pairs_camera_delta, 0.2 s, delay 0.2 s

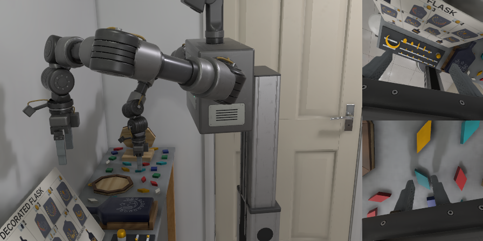R -198 220 1979, 2 96 29, -3 -29 96, 32. L -326 90 1165, 3 96 29, -10 -29 95, 110. Base. Camera 814, -3 -96 -29

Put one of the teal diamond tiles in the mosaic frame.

R: position x=+0 y=+7 z=+3 | L: position x=+0 y=+0 z=+0 | base forward=+0 left=+0 turn_left=+0.0
